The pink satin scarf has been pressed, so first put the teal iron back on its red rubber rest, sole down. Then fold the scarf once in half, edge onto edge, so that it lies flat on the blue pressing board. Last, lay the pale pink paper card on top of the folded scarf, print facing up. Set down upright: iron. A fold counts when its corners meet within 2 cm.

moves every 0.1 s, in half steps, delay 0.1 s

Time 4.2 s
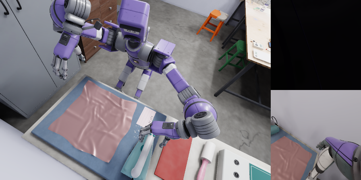C554 R456608350500600500456500410096t515488623i521606624m504606625r487607622e427604419 L542643289480592468591505458063t515492624i521415626m504414625r488414622e595639345

L488562480t501482498i500508499m500504499r500504500
L490554484t500498500i500503500m500503500
L494540489t500491499i500507499m500506499
L496522493t499506500i500499500m500502500
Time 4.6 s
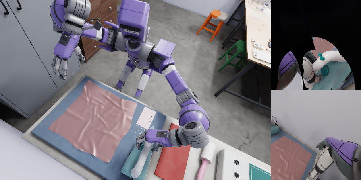C554 R456608350500600500456500410096t515488623i521606624m504606625r487607622e427604419 L539656285480592468591505458045t515481624i521422625m504420625r488420622e595646345

L497508496t500504500i500499500
Lm500499501
Lt500498500i500503500m500502500r500503500
Lt500495500i500505500m500505500r500505500
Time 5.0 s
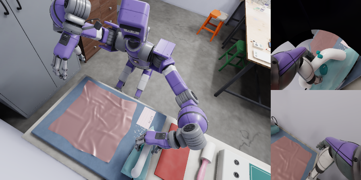C554 R456608350500600500456500410096t515488623i521606624m504606625r487607622e427604419 L539657284480592468591505458049t515485624i521421625m504421625r488420622e595647345

Li500505500r500505500
Lt500496500i500505500m500504500r500505500
Li500504500m500504500r500505500
Lt500497500i500504500m500504500r500505500
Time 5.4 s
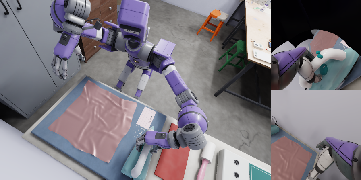C554 R456608350500600500456500410096t515488623i521606624m504606625r487607622e427604419 L539657284480592468591505458037t515479624i521428625m504426625r488426622e595647345

Lt500497500i500504500m500504500r500505500
Lt500497500i500504500m500504500r500505500
Lt500497500i500504500m500504500r500501500
Lt500497500i500504500m500504500
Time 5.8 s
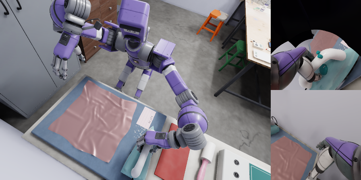C554 R456608350500600500456500410096t515488623i521606624m504606625r487607622e427604419 L539657284480592468591505458029t515476624i521433625m504432625r488431622e595647345

Lt500497500i500504500m500504500
Lt499497500i500504500m500504500
Lt499496500i500504500m500504500
Li500505500m500505500
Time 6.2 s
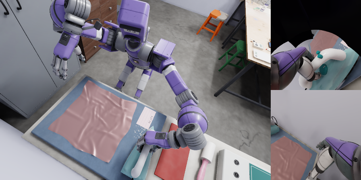C554 R456608350500600500456500410096t515488623i521606624m504606625r487607622e427604419 L539657284480592468591505458020t515473624i521438625m504436625r488430622e595647345

Lt500496500i500505500m500499500
Lt500496500i501500500m500499500
Li500499500
Lt500497501
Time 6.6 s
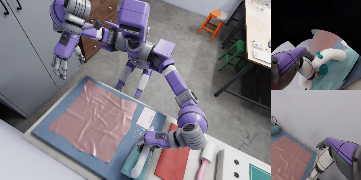C554 R456608350500600500456500410096t515488623i521606624m504606625r487607622e427604419 L539657284480592468591505458014t515468624i521440626m504437625r488430622e595647345

Lt500497501
Lt500496500
Lt500494500
Lt501492497i500505498m500502499r500502499
Lt502478491i499514495m500507497r500504499
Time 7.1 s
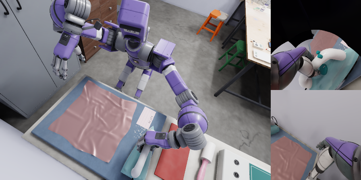C554 R456608350500600500456500410096t515488623i521606624m504606625r487607622e427604419 L539657284480592468591505458010t515463625i521439625m504437625r487430622e595647345

Lt504466482i499521491m500511495r500506498
Lt505465480i499521491m500512495r501507498
Lt505467482m501510496r501507498
L499492504t504469483m501508496r501507498
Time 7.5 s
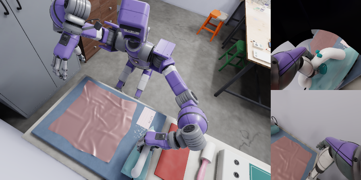C554 R456608350500600500456500410096t515488623i521606624m504606625r487607622e427604419 L539658284480593468591505458000t516457622i523444624m504441624r488431621e595647345

L499478504t503471484r500508498
L501462504m500507497
L507448503
L513438505
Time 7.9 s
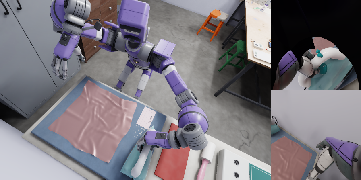C554 R456608350500600500456500410096t515488623i521606624m504606625r487607622e427604419 L539653284480593468591505458000t517458622i525444624m505442624r488432621e593645344

L519444504
L519456504
L513476503
hold
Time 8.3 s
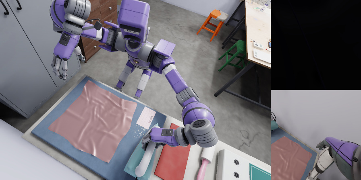C554 R456608350500600500456500410096t515488623i521606624m504606625r487607622e427604419 L543646284480592468591505458000t517457622i525444624m505442624r488432621e593640344

L500492502
hold
L503492504
L521492502
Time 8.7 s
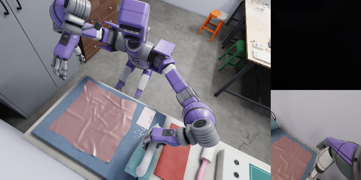C554 R456608350500600500456500410096t515488623i521606624m504606625r487607622e427604419 L543646284480592468591505458000t517458622i525444624m505442624r488432621e593640344

L545492499
L575492497
L595492496i495519491r501509497
L607492494500502500500
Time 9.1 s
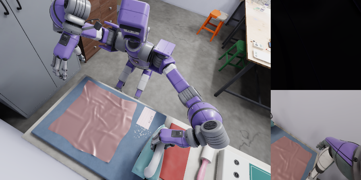C554 R456608350500600500456500410096t515488623i521606624m504606625r487607622e427604419 L553646283479592468591505458000t517457622i525444624m505442624r488432621e595640345

L613494493
L609500494
L599508496500500498500
L571526497
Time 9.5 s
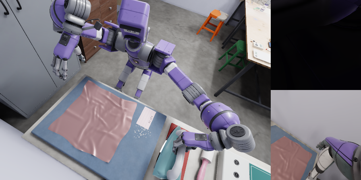C554 R456608350500600500456500410096t515488623i521606624m504606625r487607622e427604419 L578647281479592468590506457000t516457622i522444623m505443624r488433621e599633347

L543542499
L520552500t503472485i498519492
L507546503e526534509
L501532504e522524510
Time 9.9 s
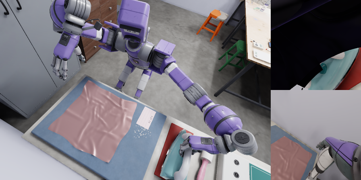C554 R456608350500600500456500410096t515488623i521606624m504606625r487607622e427604419 L584657281479592468590505457000t516458622i524445623m505443624r488433621e602636348

L498522502t501477490i495515494m500504498r500506498
L500512502t501492497i497505498m500502499r500503499
Lt501500500i500499500m500500499r500501500
Lt502501500i501498500m500499500r500500499
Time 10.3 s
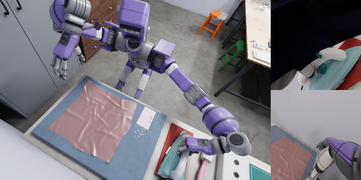C554 R456608350500600500456500410096t515488623i521606624m504606625r487607622e427604419 L584662281479592468590505457000t515459622i523445623m505442624r489431621e605641349

Lt501501500i501498500m500498500r500499500
Lt501502500i501498500m500498500r500499500
Lt500507500i500494500m500494500r500495500
L500500502t500517501i499486501m500487500r499491500
Lt499520502i498482502m499481501r499485500
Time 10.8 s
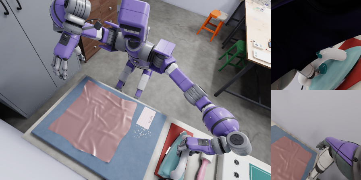C554 R456608350500600500456500410096t515488623i521606624m504606625r487607622e427604419 L584661281479592468590505457008t516463623i525440623m505438624r489428621e605640349

Li498488502m499488501r499490500
Lt499508501i497494501r500497500
Lr500502500
Lm500501500r500504500
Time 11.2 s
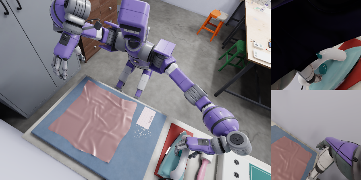C554 R456608350500600500456500410096t515488623i521606624m504606625r487607622e427604419 L584661281479592468590505457044t515482625i522424626m504422625r488415622e605641350

Lr500504500
Lr500505500
Lr500503500
hold
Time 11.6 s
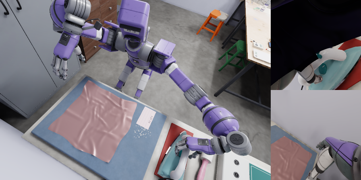C554 R456608350500600500456500410096t515488623i521606624m504606625r487607622e427604419 L584661281479592468590505457045t515483625i521423626m504423625r488421622e605641350

hold
R500496500 L500496500
R500488502e502492500 L500488500e493490497
R500476502e502480502 L500476500e489480498
R502466502e505468503 L500466500e487466499
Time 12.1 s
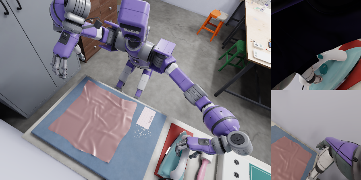C554 R456606350500600500456500410096t515488623i521606624m504606625r487607622e427602419 L584659281479592468590505457045t515483625i521423626m504423625r488422622e604639349

R502456502e507460505 L500456502e485454499
R500448502e509454504 L500448500e481444498
R500444500498500500500e511452506 L500444500e479438498
R500450500e509456504 L500450500e484442499
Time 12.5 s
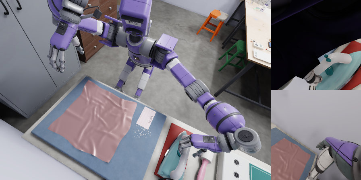C554 R456595351500600499456500410096t515488623i521606624m504606625r487607622e430592420 L584648281479592468590505457045t515483625i521423626m504423625r488422622e600627349

R500464500e505464505 L500462500e488450502
R500466500e505464503 L500464498e490452502
R500464500e505464503 L500464498498500500500e488448502
R500462500e505460503 L500460500e486444503
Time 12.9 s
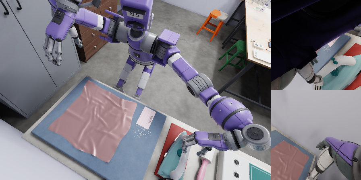C554 R456589351500600499456499410096t515488623i521606624m504606625r487607622e431587421 L584641281479592468590505457045t515483625i521423626m504423625r488422622e598620349

R500460500e505458503 L502458500e482432502
R500454500e507456505 L500454500e482424504
R500456500e507458503 L498454502e489432506
R500456500e507456503 L501446504498500500500e497442507
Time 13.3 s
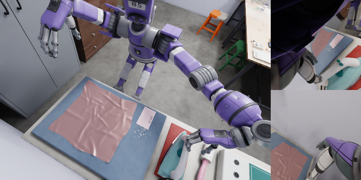C554 R456578351500600499456499410096t515488623i521606624m504606625r487607622e432576422 L584631281479592467590505457045t515483625i521423626m504423625r488422622e595603350

R500454500e507454505 L503436504496500501500e502444508
R500452500e507452505 L503432504494500501500e504444509
R500456500e505456505 L503436504495500503500e504448509
R500454500e507454505 L503430505495500503500e504444509
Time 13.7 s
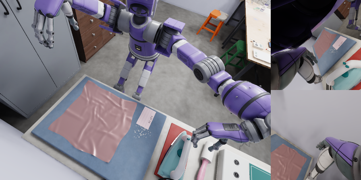C554 R456569351500600499456499410096t515488623i521606624m504606625r487607622e433567423 L585618282478591464590505457045t515483625i521423626m504423625r488422622e595592352

R500452498e507452505 L503428505495500503500e504442509
R500454500e507454505 L504426507495500503500e504442511
R498456500e505454505 L504426507495500503500e506442511
R500464498e503458505 L501432506495500503500e506446511
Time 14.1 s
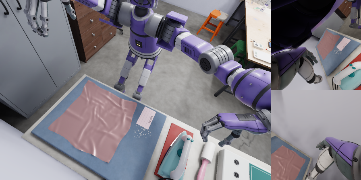C554 R456560351500600499456499410096t515488623i521606624m504606625r487607622e435557424 L585603283475588460590505457045t515483625i521423626m504423625r488422622e596580354

R500470498e500460508 L503442505494500501500e506450511
R500486498502500500500e499476504 L503462504e506468507
R498496498 L503482504e505484503
Le502494502
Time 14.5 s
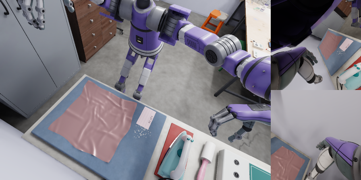C554 R456556350500600500456500410096t515488623i521606624m504606625r487607622e435552424 L586594284475587458590505456045t515483625i521423626m504423625r488422622e597572356

R500500498
hold
hold
hold
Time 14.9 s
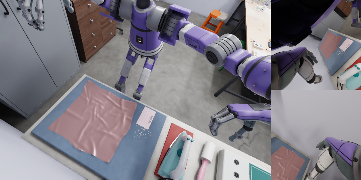C554 R456556350500600500456500410096t515488623i521606624m504606625r487607622e435552424 L586594284475587458590505456045t515483625i521423626m504423625r488422622e598572356

R500500500
R506506499501498496500
R512514498502498489500 L500498500
R520522496503496483500
R528532496504494479500e488516500
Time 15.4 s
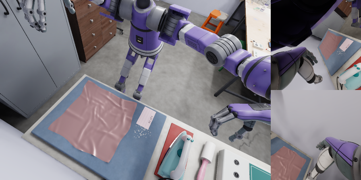C554 R457557350503600501457502410096t515488623i521606624m504606625r487607622e435553424 L586594284475587458590505456045t515483625i521423626m504423625r488422622e598573356

R534538497504494473500e486518501
R543542499507494466500e484524499
R552546503509494457500e481534496
R558546506513494452500e481536496
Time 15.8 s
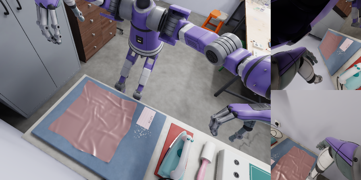C554 R466566350526597506463515408096t515488623i521606624m504606625r487607622e431559423 L586594284475587458590505456045t515483625i521423626m504423625r488422622e597572356

R564548513518496447500e479542498
R570542520522498440500e478546501
R573536528527500435500e476550501
R575526535532502430500e475556505
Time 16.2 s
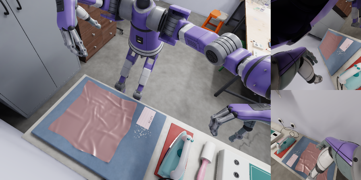C554 R479574352555582516473536410096t515488623i521606624m504606625r487607622e428566423 L586594284475587458590505456045t515483625i521423626m504423625r488422622e597571356

R572516540540504426500e475558507
R566506543551508420500e473564510
R556490545559508418500e474566514
R544478542567510419500e477568517
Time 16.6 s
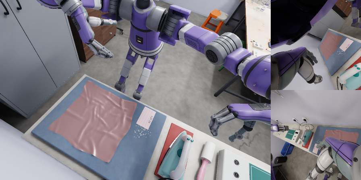C554 R496576361588537531498567426096t515488623i521606624m504606625r487607622e422577424 L586594284475587458590505456045t515483625i521423626m504423625r488422622e597571356

R530470537577510417500e478570523
R516462527581510418500e481570524 Le504506499
R507458496575516421500e488572519
R502456459570528422500e498578509
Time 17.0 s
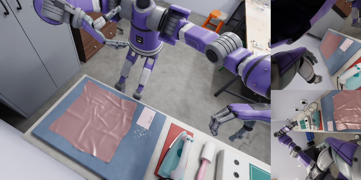C554 R503567368591468525539585465096t515488623i521606624m504606625r487607622e418591428 L586594284475587458590505456045t515483625i521423626m504423625r488422622e597571356

R490460435568534425500e505580505
R470472427570536424500e508582509
R452486426573532421500e511582514
R434504430575528419500e514582518
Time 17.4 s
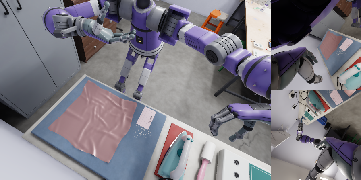C554 R499558356561424480576564490096t515488623i521606624m504606625r487607622e418606430 L586594284475587458590505456045t515483625i521423626m504423625r488422622e597572356

R423524434577526417500e515580523 L500500500
R412550441578524414500e516580529
R408570452576522413500
R408592462575522411500
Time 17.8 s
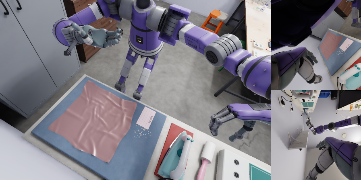C554 R479564338500434425600506495096t515488623i521606624m504606625r487607622e422626436 L586594284475587458590505456045t515483625i521423626m504423625r488422622e598572356

R414606477572522413500e524568538
R418622490568522414500e523562540
R426632507564524415500
R437638521563526419500
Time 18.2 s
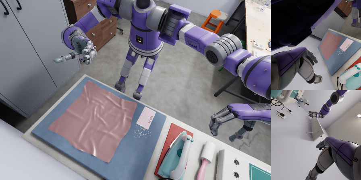C554 R462586334465483408588461474096t515488623i521606624m504606625r487607622e425636442 L586594284475587458590505456045t515483625i521423626m504423625r488422622e597572356

R448638535559526422500
R459636549556528427500e526544546
R468632560553530432500e524538548
R476626570550532436500
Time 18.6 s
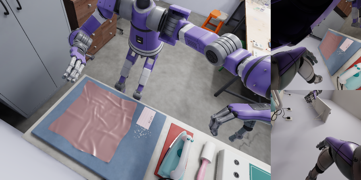C554 R450620342458549424546439435096t515488623i521606624m504606625r487607622e432648454 L586594284475587458590505456045t515483625i521423626m504423625r488422622e597572356

R485618577547532441500
R492604577544530448500
R496590577542530455500
R500580578539528461500
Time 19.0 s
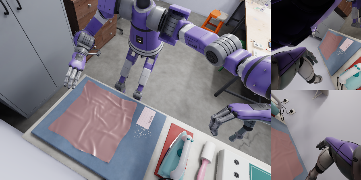C554 R448642357470581450511451414096t515488623i521606624m504606625r487607622e436653462 L586594284475587458590505456045t515483625i521423626m504423625r488422622e598572356

R503568575536526466500
R505558571531526471500
R507548562528522476500
R505540554525518481500
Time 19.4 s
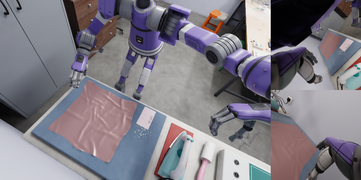C554 R450659375488597478481476405096t515488623i521606624m504606625r487607622e441657470 L586594284475587458590505456045t515483625i521423626m504423625r488422622e598572356

R505530544519516484500
R503520534514512489500
R503514524511508494500
R503508514505504497500
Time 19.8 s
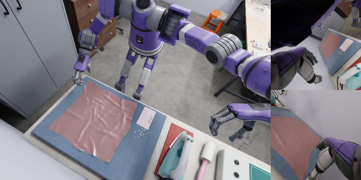C554 R451664384496599490471490405096t515488623i521606624m504606625r487607622e442658473 L586594284475587458590505456045t515483625i521423626m504423625r488422622e598572356

hold
hold
hold
hold
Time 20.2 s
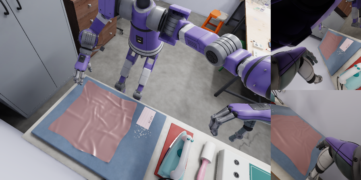C554 R451665386498600493469492405096t515488623i521606624m504606625r487607622e443658474 L586594284475587458590505456045t515483625i521423626m504423625r488422622e598572356

R500500500502500500500t500503501i500497501m500497500r500497500 L492510502502498502500t500501500i500499500m500499501
R500502500t500508501i500492501m500491500r500491500 L485518507504494501500m500499501
R500504502t500512501i500489501m500488500r500488500 L481528514506492501500m500499500
R500504502t500512500i500488500m500488500r500488500 L466540523509488502500
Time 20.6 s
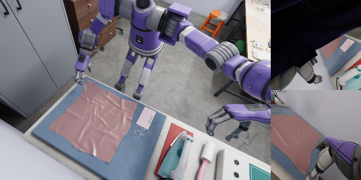C554 R451666386498600494469493405086t515496625i521597626m504598625r488598622e443658474 L583597285477588459591506460047t515484625i521422626m504422626r488422622e604585356

R501504504502500500500t500511500i500489500m500488500r500488500 L452554533513482503500e559590529
R503506504t500512500i500489500m500488500r500488500 L441566541515478505500
R503506504502500500500t500513500i500489500m500488500r500488500 L436574544518476507500
R503508504502500500500t500512500i500489500m500488500r500488500 L434576545518478507500
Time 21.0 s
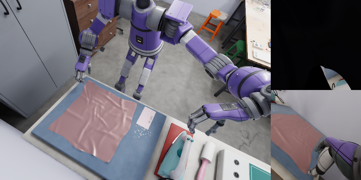C554 R452667386498600495469494405060t515509624i521584626m504584625r488584622e443659474 L574608292480591464596510472047t515484625i521422626m504422625r488422622e613598361

R501508504t500503500i500498500m500499500r500495500 L433576543520478506500
R503508505502500500500t501516498i500491499m500496499r500496500 L433576543520476506500
R503508505504500499500t500501500i500497500m500497500 L433578543520474506500
R504510507t500503500i500496500m500497500 L434578545519474504500
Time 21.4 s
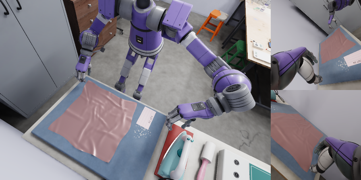C554 R452668387499600496469496405038t516523624i521574625m504577625r488576622e443659475 L561624301483595473598515491047t515484625i521422626m504422625r488422622e621608368

R503510505t499496500i500501500m500498500 L436576544517476505500
R504512507504500499500t500498500m500499500 L436578548519476504500
R504512507 L441578551519474504500
R503512505504500497500 L448572556517472505500
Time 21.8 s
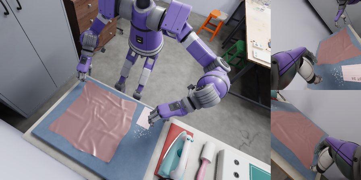C554 R453670389499600499469499405039t515520624i521574625m504574625r488575622e444659476 L547640311485597483598517511047t515484625i521422626m504422625r488422622e625612373

R501510506 L453568559513470505500
R501508506502500500500 L460564562508468509500
R503508505504500499500 L466560562502466510500
R503510505 L473556567500464508500
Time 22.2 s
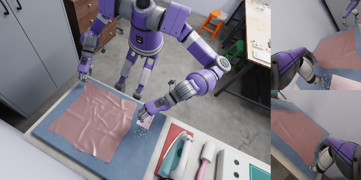C554 R453672390500600500469500405040t515519624i521574625m504574625r488575622e444659478 L538654323484598487592520533047t515484625i521422626m504422625r488422622e628614378

R503510505 L476554570500464508500e514522530
R501508506502502500500 L479550574498464509500
R503506504 L481550574498462511500
R502504502502500500500 L483550575498462511500
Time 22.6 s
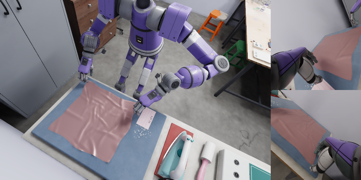C554 R454674391501600502468502405040t515519624i521574625m504574625r488575622e445659478 L533665338482597482580525555047t515484625i521422626m504422625r488422622e632618384

R501506504 L483548573498462509500
R501504504502500500500 L484544569499464506500
R501504504 L486540560499468506500
L491530545499476504500
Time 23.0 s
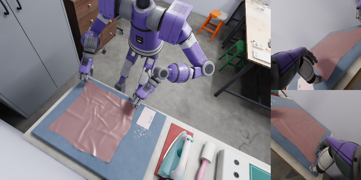C554 R454675392501600503468503405040t515519624i521574625m504574625r488575622e445659479 L530674352481595477561530573047t515484625i521422626m504422625r488422622e629637397

R500504500 L494520530498484502500
R500502500 L497510513
hold
hold
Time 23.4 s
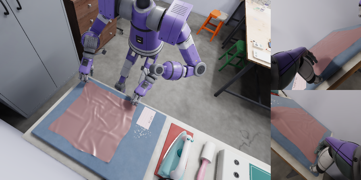C554 R454676392501600503468504405040t515519624i521574625m504574625r488575622e445659479 L529677357482595474553532579047t515484625i521422626m504422625r488422622e624647407

hold
R500514500 L502516502
R500528500 L503530504
R500530502502500500500 L503532505
R502522500 L500524502
